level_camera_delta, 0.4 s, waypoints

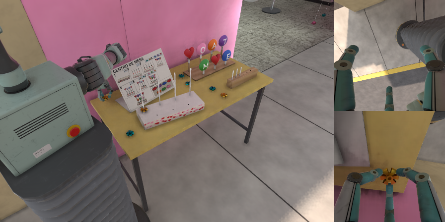R -457 919 1199, 0 100 0, -97 0 -24, 37, tips 0 -26 146, 23 13 146, -23 14 146. L -823 443 408, 0 100 0, 66 0 75, 142, tips 0 82 147, 71 -41 147, -71 -41 147. Base. Camera 988, -3 66 75, 100 4 0

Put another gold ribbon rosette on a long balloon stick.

R510346452500500500485t500503499i497497498m503498499 L500500501 B500500500
